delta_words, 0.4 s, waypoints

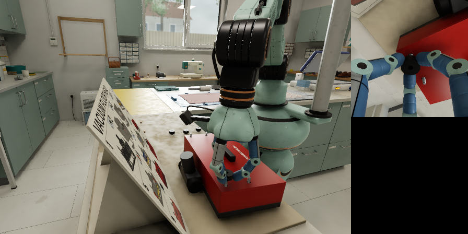R 112 235 326, 0 100 0, 68 0 73, 19, tips 0 -16 146, 16 9 146, -16 9 145. Base. Camera 353, 1 33 94, 100 -2 0

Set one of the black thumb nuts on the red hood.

R right 1 down 12 tipaway 0 close 15t500512494i483491490m513493493 B500500500
